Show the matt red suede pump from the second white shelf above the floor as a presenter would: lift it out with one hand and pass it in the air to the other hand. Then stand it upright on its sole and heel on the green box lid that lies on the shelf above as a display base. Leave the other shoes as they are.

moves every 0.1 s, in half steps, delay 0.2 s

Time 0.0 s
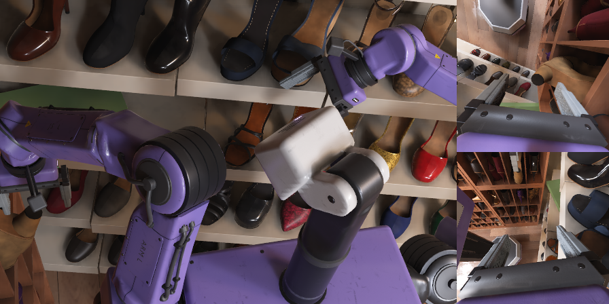C554 R549719431427568491475486596094e659699393 L435750391500600500402500479094e498656350

hold
R496500496507496499500 L509498513499500496500
R492498491516488497500 L524494535499500490500
R485496484530478495500 L545488565501500480500
R480494478541468492500 L563484588500500470500
R476494473549462491500 L581490596498498459500
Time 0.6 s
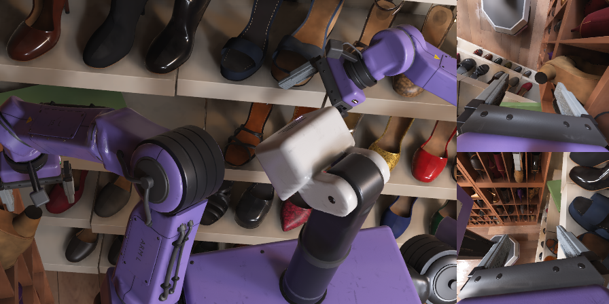C554 R548719430428569492471481594094e658698393 L437750394503600500402503479094e497657351

R475492472553460490500 L601502592496494445500e424506536
R473494473553460490500 L613512581492490432500e407512538
R472492472553458490500 L621520572493488423500e394518541
R472492472553458490500 L625520568494484419500e387526539
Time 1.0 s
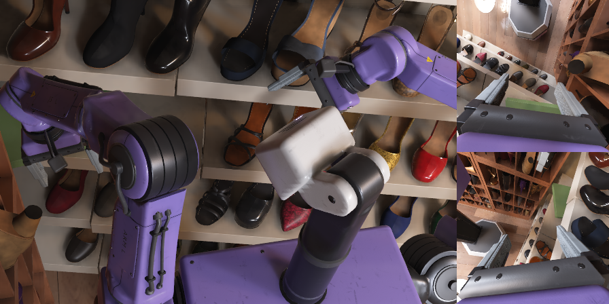C554 R544718426433574497452459578094e656695394 L451749409526596498406525477094e489657355

R472492472554458489500 L630520566496482418500e389534541
R475492472553458487500 L631514568497478419500e397540538
R473490470552458489500 L631508568501474424500e409544536
R475490472552458489500 L617518573510470440500e436542533
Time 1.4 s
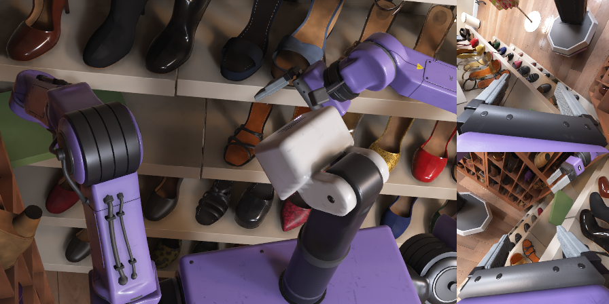C554 R540717422438578505433444549094e653691395 L472752420565576498428561468094e473660361

R473492470552456489500 L595538576522468461500e467536535
R475490472550456487500 L552564569531472496500e504524534
R473490473550456487500 L503584554537480532500e538510530
R473490473550456487500 L461594538538488557500e561498523
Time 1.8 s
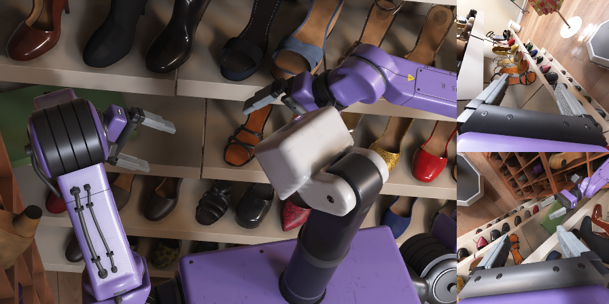C554 R535715417441580514421439513094e650686394 L490756432585552514456582464094e461667368

R472490472550456487500 L435592523537494571500e573494518
R472488472550456487500 L422586511536498576500e573494515
R472490469550456487500 L412580504534502577500e569496511
R472490472549456486500 L408574499533504578500e559500512
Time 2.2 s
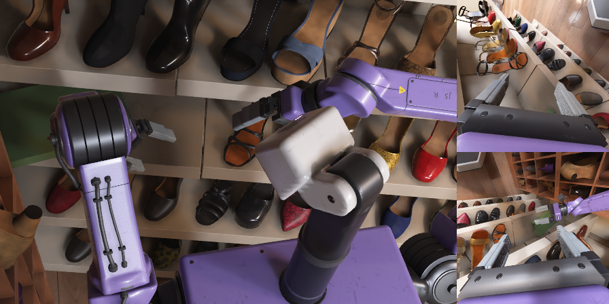C554 R531713413443579522418447476094e646681394 L485771438566568532435573477094e468668372

R470490470549456486500 L405570496533506578500e549506512
R472488472549456486500 L404566495531506580500e543512518
R470488470550456484500 L404566492531506580500e548524529
R473488473545460487500 L414558491526504574500e551530535
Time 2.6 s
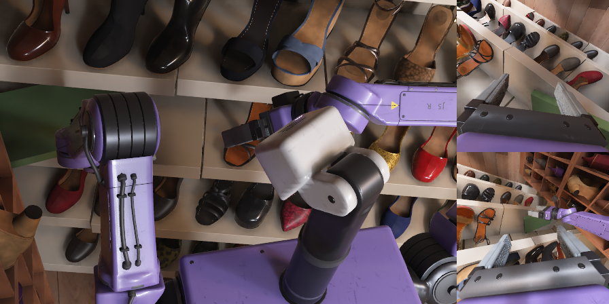C554 R526712408443576530425465444094e642677393 L471783439535582545410543491094e478668374

R478492479537466488500 L427546490521504562500e552536537
R485494486525476491500 L448530493515502543500e541530528
L469516496e526520517
R497498497 L486506496504500513500e514510506
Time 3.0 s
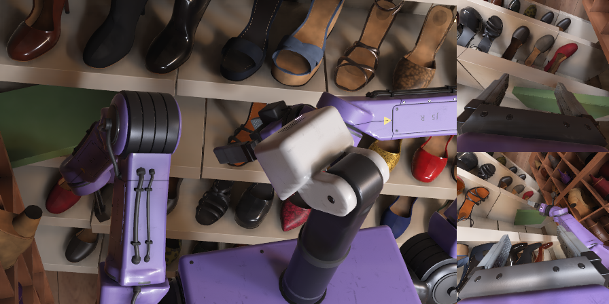C554 R522710404441573535438488422094e638673392 L458792438505582557400508498094e485673379

Le507504502
L499500499
hold
L500502500
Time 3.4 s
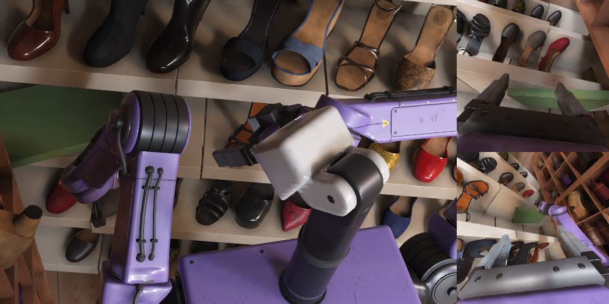C554 R521710403441572536441492420094e637672391 L455793438499580559400500498094e488675381

R500506500 L500506500
R500514500e501514499 L500514500e500516500
R500528500e501528499 L500526500e499526499
R500540500e500542497 L500540500e499540499
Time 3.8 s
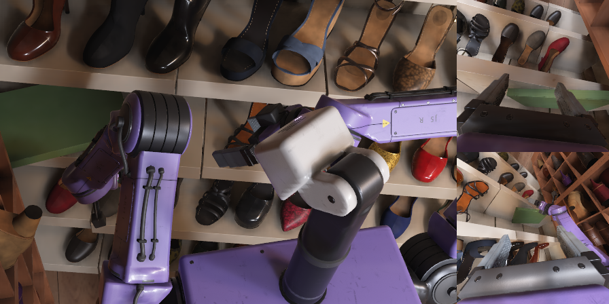C554 R521710403441572536441491420094e637672391 L455794438499580559400500498094e488675382

R500550500e500550500 L500550500e500550500
R500560500e500554500 L500560500e500560506
R500564500e500556503 L500564500e501564507
R500564500e500556503 L500564500e501562507
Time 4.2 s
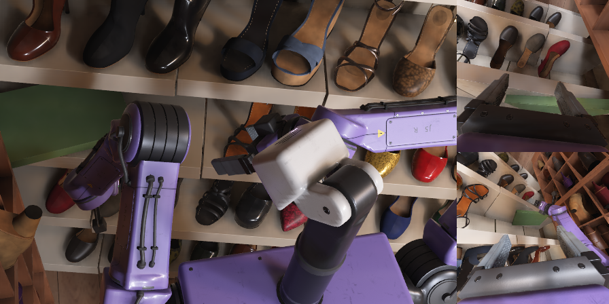C554 R521717403441572536441491420094e637677391 L455800438499580559400500498094e488681382

R500556500e500554500 L500558500e500558503
R500554500e500554500 L500554500e500554500
R499554499e500554500 L500554500e500554500
R499556499e500556500 L500556500e500556500
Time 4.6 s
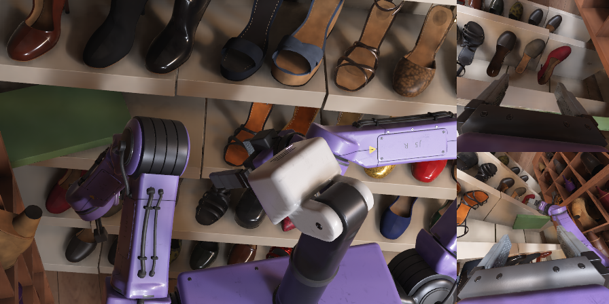C554 R521727403441572536441491420094e637687392 L455811438499580559400500498094e488691383

R500558500e500558500 L500558500e500558500
R500558500e501558499 L500558500e500558500
R500556500e501558499 L500554500e499556499
R501556499e500558500 L500556500e500556500
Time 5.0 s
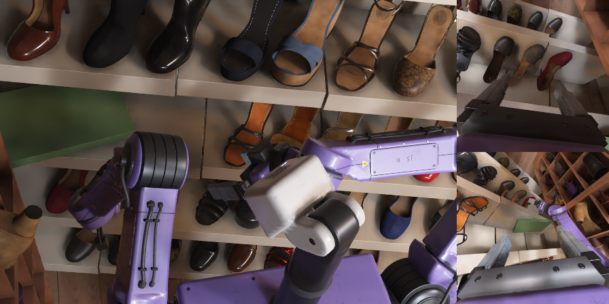C554 R521737403441572536441491420094e637696392 L455820438499580559400500498094e488700383

R500556500e501558501 L499556499e500556500
R500558500e501558501 L499558499e501558501
R500558500e500556500 L500556500e500556500
R500554500e501556499 L501554499e500554497
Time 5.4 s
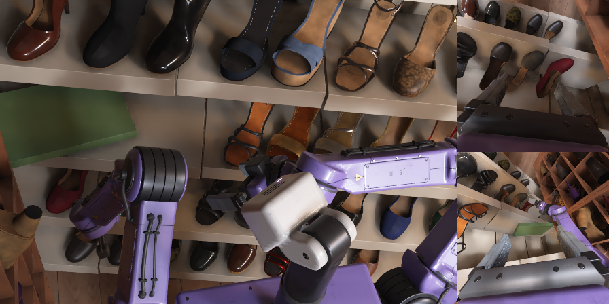C554 R521746403441572536441491420094e637705392 L455829438499580559400500498094e488710383

R500554500e501556499 L501554499e499554499
R500554500e500556500 L500556500e500556500
R500554500e500556500 L500556500e500556500
R500556500e500556500 L500556500e500556500
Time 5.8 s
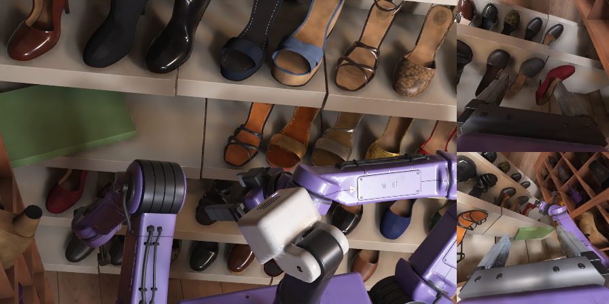C554 R521755403441572536441491420094e637714392 L455838438499580559400500498094e488719383

R500554500e500556500 L500554500e500556500
R500554497e500556500 L500552500e501554499
R499548499e501554499 L500546500e500550494
R500538500e500550497 L500538500e499542490
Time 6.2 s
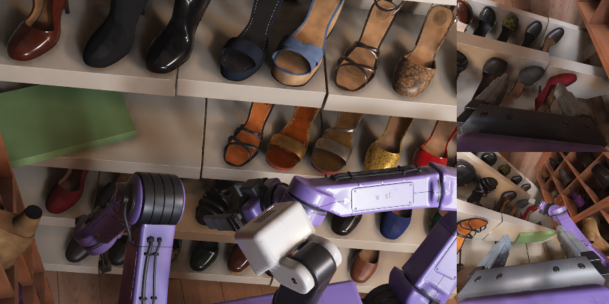C554 R521764403441572536441491420094e637723392 L455847438499580559400500498094e488728383

R500526500e500536497 L500526500e499528493
Le499516496
L500506500
hold
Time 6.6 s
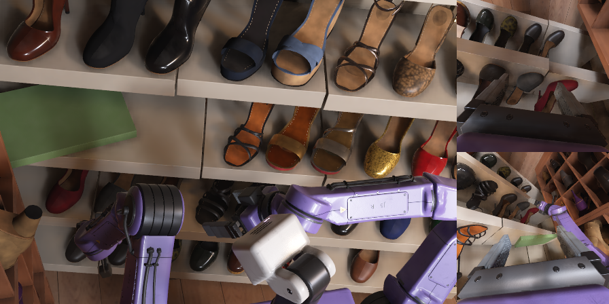C554 R521770403441572536441491420094e637732391 L455853438499580559400500498094e488735381

hold
hold
L497500503
L483500520506500500500e468504507
L464502541511498501500e450512513
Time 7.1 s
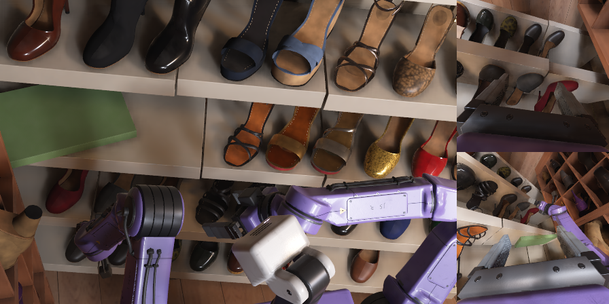C554 R521770403441572536441491420094e637732391 L455854438499580559400500498094e488736381

L443504562517496501500
L431506576521496500500
L425504584524496500500
L422504587524496500500
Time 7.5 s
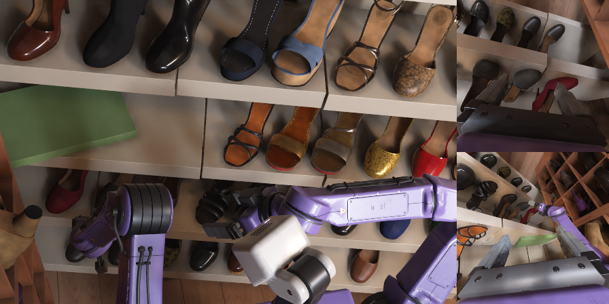C554 R521770403441572536441491420094e637732391 L451854443498578563400500497094e482737383

L419504586525496501500
L420504585524494503500
L428502576523494501500
L443500562518496502500
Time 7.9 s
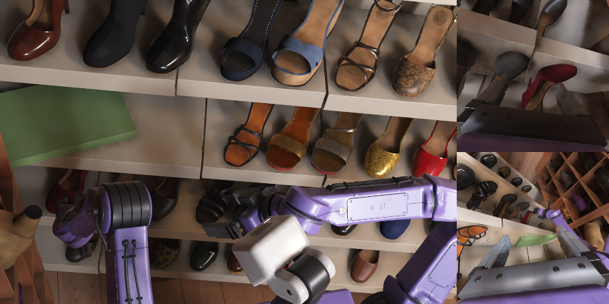C554 R521770403441572536441491420094e637732391 L438855457497569573400500495094e473745388

L463500539
L481500520
hold
hold
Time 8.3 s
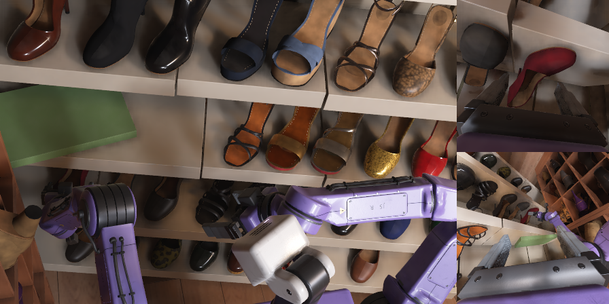C554 R521771403441572536441491420094e637732391 L428855468495561579400500493094e466753391

hold
L502510517499504499500
L503522533496508498500
L503532548492510500500
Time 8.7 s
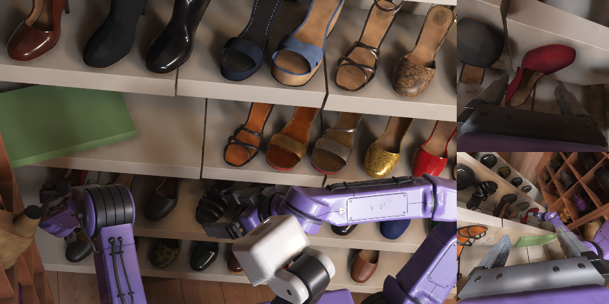C554 R521771403441572536441491420094e637732391 L427855469494560580400500493094e466754392

L503538554492512500500
L504538555490514501500
L504536553490512501500
L502528541493510501500
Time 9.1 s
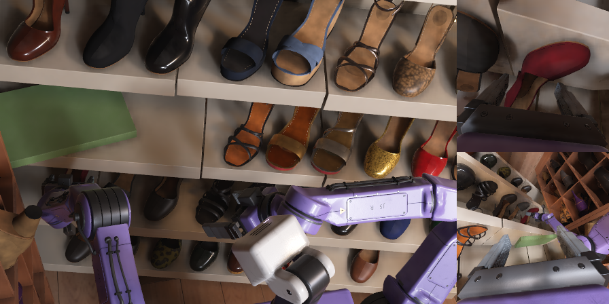C554 R521771403441572536441491420094e637732391 L428860477500563578400500499094e464760394

L501518528494506500500
hold
L501502507
hold
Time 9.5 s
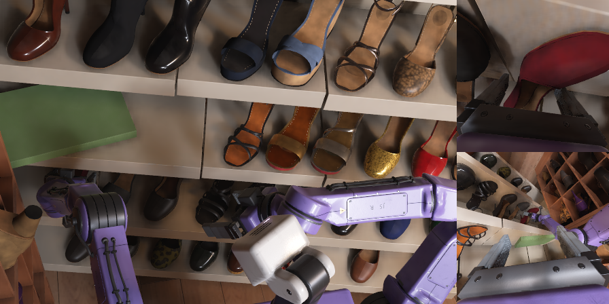C554 R521771403441572536441491420094e637732391 L428865483504567575400500505094e462768396

L500500500500500500460
L500500500500500500460
L500500500500500500460
L501502499500500500490
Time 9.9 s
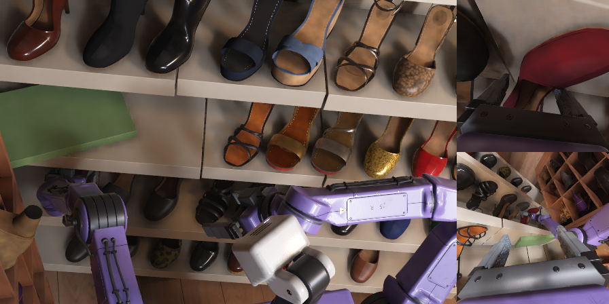C554 R521771403441572536441491420094e637732391 L428865484504567574400500505079e462769396

L500502500500500500490
L500502500500500500490
L500502500500500500490
hold
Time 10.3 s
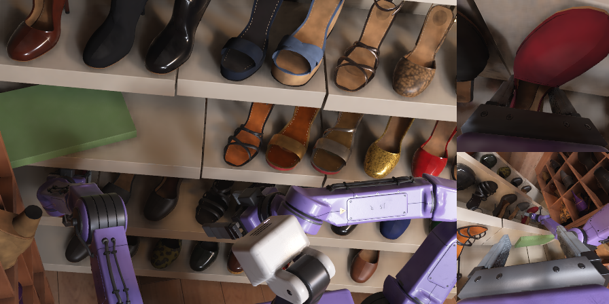C554 R521771403441572536441491420094e637732391 L428865484503566575400500505066e462769396

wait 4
R500502503501498501500 L501488489
R501504504503496503500 L500476476
R501506504503494503500 L498466450499494499500
R501506504503494503500 L497462428500488500500
R503506506503494503500 L495468405500480500500
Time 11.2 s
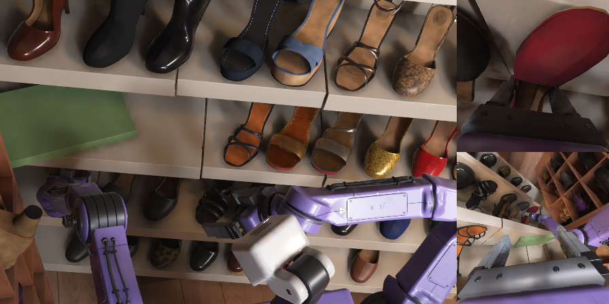C554 R521771403440572536442491419094e637733391 L428864482503567575400500505066e462767395

R503506506503494503500 L496474391500476500500
R503506506504492504500 L508480383500480500500
R503506506504492504500 L523482377
R501506507506492503500 L546484378500504500500
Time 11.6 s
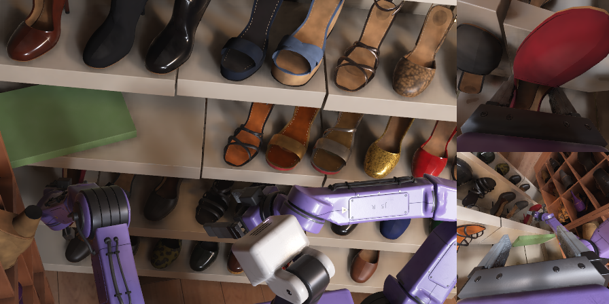C554 R521772404438570535445492417094e639735392 L428859469497566575400500496066e464755392

R501508507504492502500 L565486377500518500500
R501508507503494503500 L579486378500528500500
R501508507503494503500 L587486381500534500500
R503506506503494503500 L595484390500540497500
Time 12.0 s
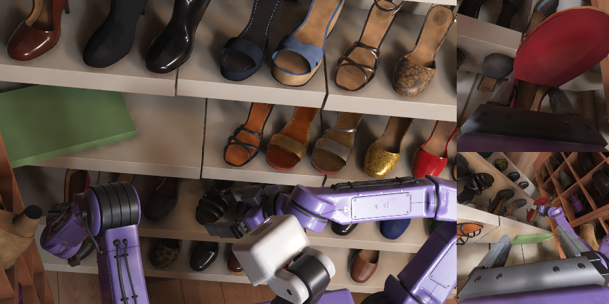C554 R521773405435568533449493414094e641737393 L433856449496566575400500494066e469745387

R503506506504492504500 L600480405503544494500
R503506506503492503500 L600478429503548492500
R501508507503492503500 L597474453505550490500
R501508507503492503500 L592472471506552489500
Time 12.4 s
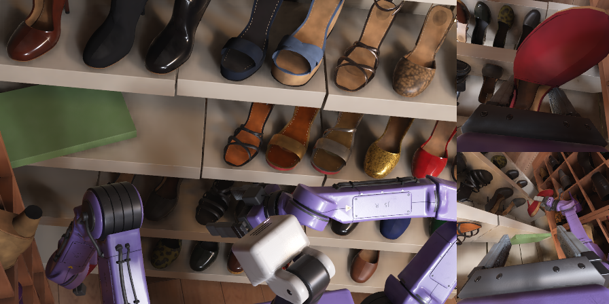C554 R522774407433567532452493413094e642739394 L448854431511566574401501515066e470739383

R501508507506492503500 L589472482506552489500
R503506506 L586472485506552489500
R503506506503494503500 L584470486506552489500
R503506506503494503500 L581468486506552489500
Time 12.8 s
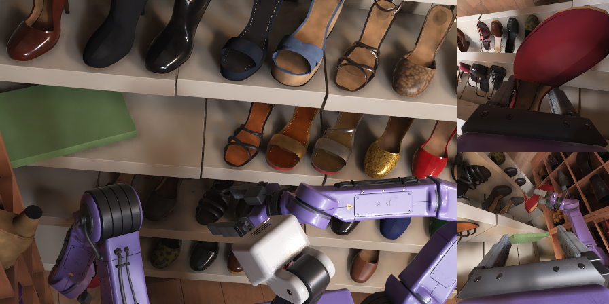C554 R522775408430565530456494410094e644741395 L463850424535563569409505541066e470735380

R501508507503492503500 L577466487506550489500
R501508507504492504500 L571462490506550489500
R501506507504492504500 L567458491506550489500e513494496
R503506506504492504500 L561454490506552489500e513494496
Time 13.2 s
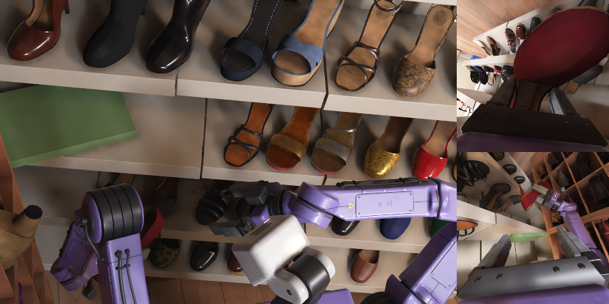C554 R522777409428563529460495409094e645743396 L477845422557558558425508565066e471734379

R503506506504492502500 L557452492506552489500e512494495
R503506506503492503500 L550448493506550489500e506492492
R501506507503494503500 L543444494506550489500e502492490
R501508507503494503500 L539440495506550489500e499492490
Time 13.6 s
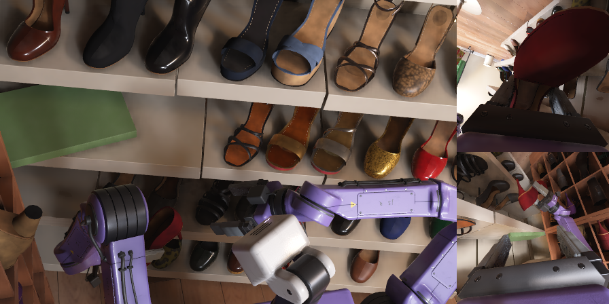C554 R522778410425561527464497407094e647746397 L487838421575552541447509584066e473732378

R501508507504494502500 L534438496506550489500e495494491
R503506506504492502500 L531436496506550489500e493494493
R503506506503492503500 L530436497506550489500e490496492
R503506506504492504500 L529436496506550489500e489498494
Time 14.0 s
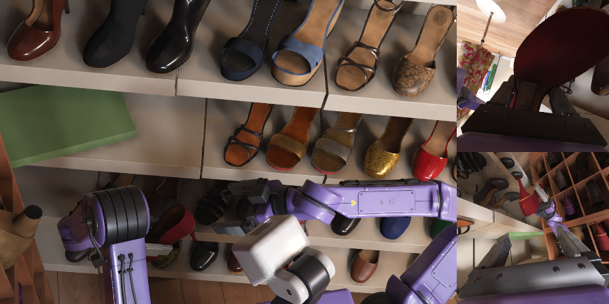C554 R522779411424560525468498405094e648748397 L494829420586546520474508596066e474731376

R503508506504494504500 L527438497506548489500e486500496
R501506504503494503500 L521446497505542490500e487500498
R500504503 L517456498503532492500
R500502503501496501500 L511472498502520496500
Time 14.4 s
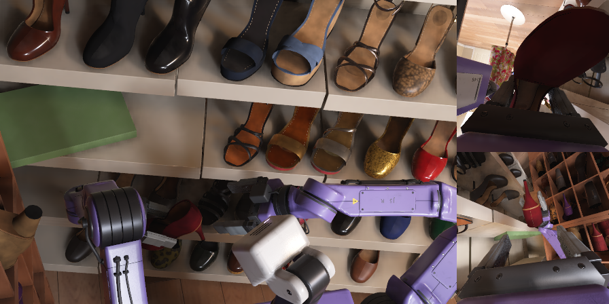C554 R523780412421558523472499404094e650751398 L499818419591541496502506600066e472730375

hold
hold
L500498500
hold
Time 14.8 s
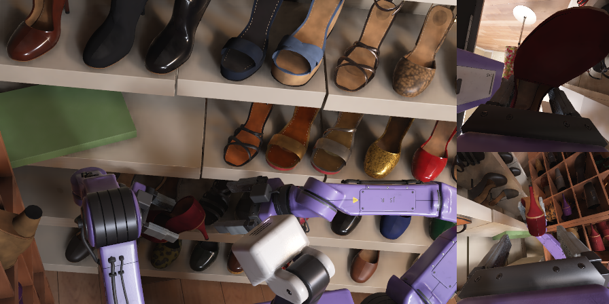C554 R523781413420557521474500403094e650752398 L501813419591538483517504599066e471730375

hold
R479516500500504500500
R456530502501508501500
R435546505501510501500
R423552507503512503500
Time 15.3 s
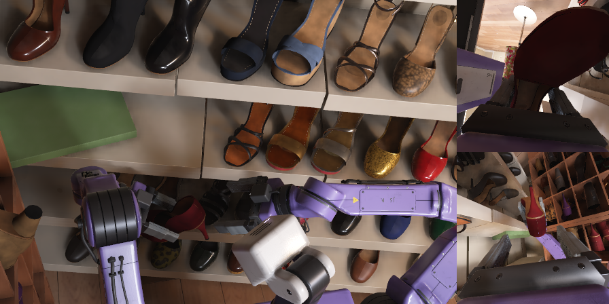C554 R522781413420556522474500404094e650752398 L501813419591538483517504598066e471730375

R422556509501510504500
R423554510501508504500
R430550512
R438540515
